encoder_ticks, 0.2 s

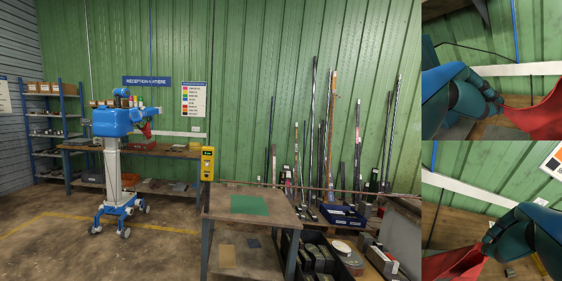R joints 92 50 -75 102 -120 88 -75, 635 -78 417, 12 14 -98, 87 -50 4, 0, tips 15 41 123, 21 54 125, 4 53 124. L joints 41 35 -49 115 -6 -86 107, 629 65 300, 56 -30 -77, -75 -58 -32, 0, tips 15 -40 125, 24 -49 125, 4 -47 126. Torso joints 802. Base. Camera -1911 -1379 653, 98 13 -18, 14 -99 4
3092,2620,1198,3206,688,3047,1192,0,15,41,123,21,54,125,4,53,124,2518,2442,1489,3351,1982,1073,3269,0,15,-40,125,24,-49,125,4,-47,126,802,0,0,2048

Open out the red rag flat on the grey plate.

3078,2642,1201,3238,673,3013,1177,1,17,54,119,20,45,121,4,51,123,2536,2471,1499,3367,2042,1069,3208,0,17,-58,118,20,-37,120,5,-41,123,802,0,0,2048
